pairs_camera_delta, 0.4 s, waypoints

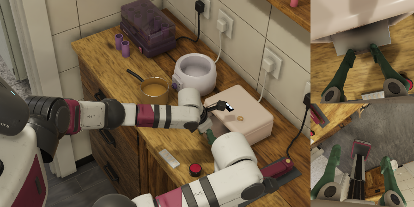R 142 240 1080, 1 71 71, -24 69 -69, 100. L 170 101 1697, 33 52 79, 52 60 -61, 39. Camera 1305, -1 -71 -71

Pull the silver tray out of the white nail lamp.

R: position x=-1 y=+0 z=-1 rotation rx=+0.0 ry=+0.1 rz=-0.1 | L: position x=-49 y=+21 z=-22 rotation rx=-0.2 ry=+0.0 rz=+0.3 grip=-9
